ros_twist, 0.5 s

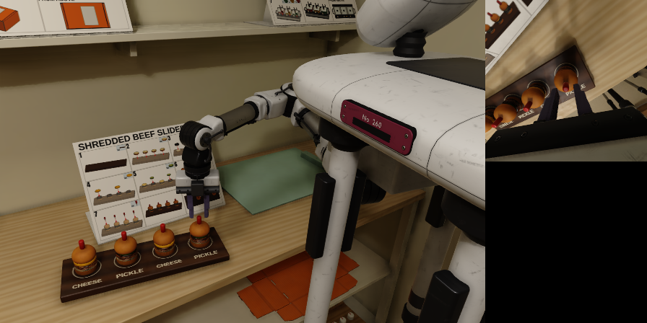R 451 335 122, -1 1 -100, -26 -96 0, 29. Base. Camera -354 518 673, 84 -32 -43, -35 -94 2

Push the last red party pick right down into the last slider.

twist: {linear: {x: -0.032, y: -0.051, z: 0.122}, angular: {x: 0.00, y: 0.00, z: 0.00}}
gripper: {position: 0.064}
cmd_vel: {linear: {x: 0.000, y: 0.000}, angular: {z: 0.000}}
